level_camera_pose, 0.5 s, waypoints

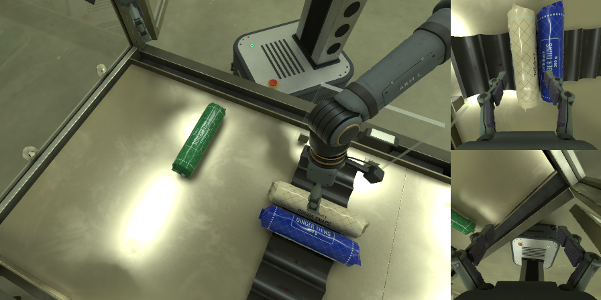R -244 531 643, 14 99 -6, -33 11 94, 106. L 208 589 165, 15 95 -27, -48 -17 -86, 68. Camera 698, -1 90 43, 100 1 0
R439633411514599494467511594106 L552647291515595473452483414068

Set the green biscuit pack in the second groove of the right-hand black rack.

L525646312499597477411489456092
